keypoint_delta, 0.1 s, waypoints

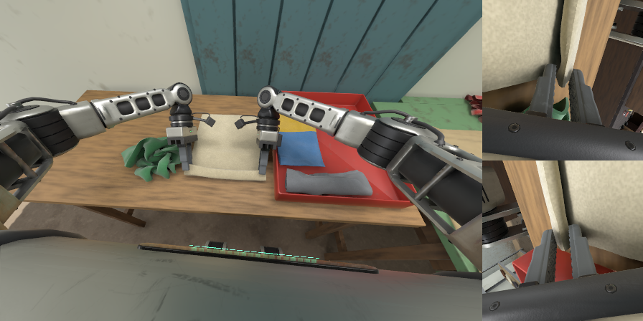R 65 440 243, -9 70 -70, 2 71 71, 16. L -170 440 257, 5 70 -71, -8 -71 -70, 16. Base. Head 5 58. Camera 1268, 0 85 53, 100 0 0

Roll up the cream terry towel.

R500498509 L500497509502502501502502501 B500500500 E497500
